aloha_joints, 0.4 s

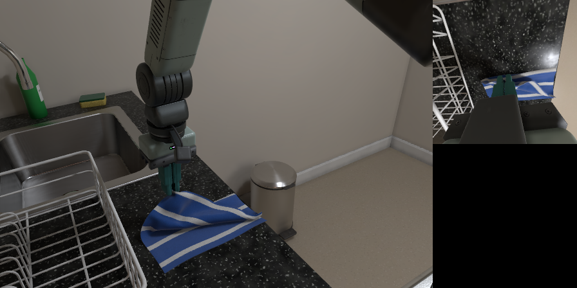R joints -4 55 3 94 -1 26 1, 537 31 992, 9 4 -99, 10 -99 -3, 6. Camera 12 192 1383, 78 -40 -49, -48 -87 -5
[-0.065, 0.952, 0.049, 1.645, -0.015, 0.448, 0.011, 0.07]

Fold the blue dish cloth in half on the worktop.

[-0.034, 0.846, 0.116, 1.987, 0.077, -0.006, 0.090, 0.06]
